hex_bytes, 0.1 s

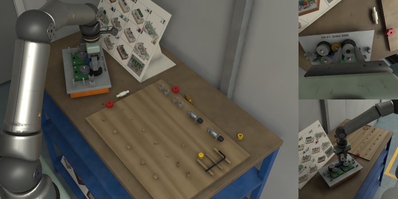R -211 948 1150, 0 100 0, 22 0 -97, 39. Base. Camera 1040, 0 71 71, 100 0 0

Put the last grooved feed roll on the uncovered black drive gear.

7FF80581F800800800BF3800800800
